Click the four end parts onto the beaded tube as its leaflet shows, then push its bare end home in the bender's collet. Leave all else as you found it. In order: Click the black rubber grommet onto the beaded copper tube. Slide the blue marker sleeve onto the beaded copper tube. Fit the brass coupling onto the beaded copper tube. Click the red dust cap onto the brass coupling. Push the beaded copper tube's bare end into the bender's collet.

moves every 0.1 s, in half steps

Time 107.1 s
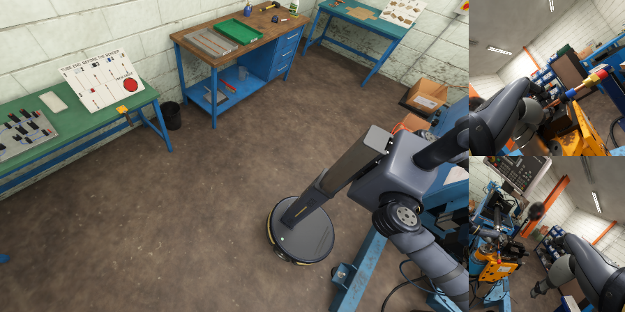C556 R782625202555582517578442523096t515488623i521606624m504606625r487607622l472604602e692651224 L852692264549571449449571549004t517463624i524444625m507444625r490460559l480462554e804676381

Lt499496499i500502499m500502499l499500500
Lt499501500i500499500m500499500l501500500
L504500504t499502500i500498500m500498500l501500500
R500500502 Lt499503500i500496500m500496500
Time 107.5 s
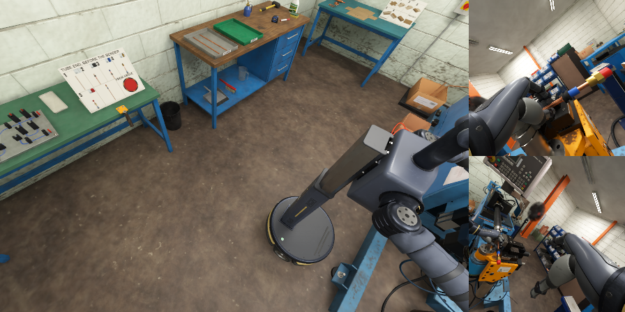C556 R783625203555582517578442523096t515488623i521606624m504606625r487607622l472604602e692651224 L853692265549571449448571548008t517466625i524443625m507443625r490460559l479462554e804676381

Lt500503500i500495500m500495500
Lt499512499i500488500m500488500r500500502l500500503
Lt499513500i500486501m500486500
Lr500499504
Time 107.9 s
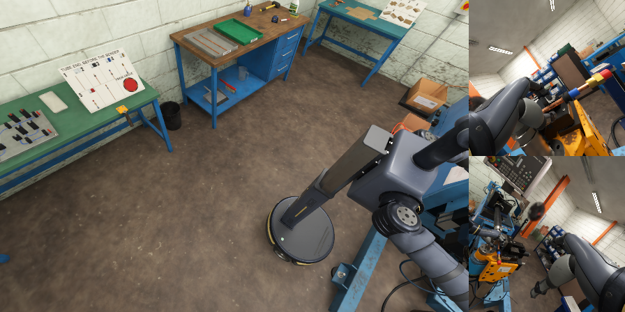C556 R782625203555582517578442523096t515488623i521606624m504606625r487607622l472604602e692651224 L853692265549570449449571548030t516476624i524431625m507431625r490460561l479462556e804676381

Li500495500m499495500r500500504
Lr500500504l500500501
hold
Ll500499501
